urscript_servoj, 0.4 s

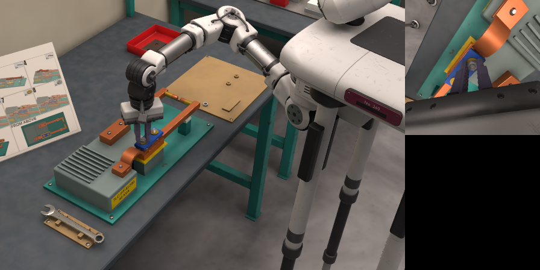R joints 11 108 -87 108 -72 87 125, 572 331 989, 0 1 -100, 47 88 0, 16. Torso joints 625. Base. Camera -383 1175 2044, 51 -59 -63, -73 -68 5
servoj([0.1973, 1.8890, -1.5191, 1.8849, -1.2500, 1.5146, 2.1754])
rq_move(217)
set_torso([0.625])
set_base([0.000, 0.000, 0.0000])

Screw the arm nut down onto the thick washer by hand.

servoj([0.1972, 1.8820, -1.5116, 1.8864, -1.2583, 1.5228, 2.2348])
rq_move(183)
set_base([0.000, 0.000, 0.0001])
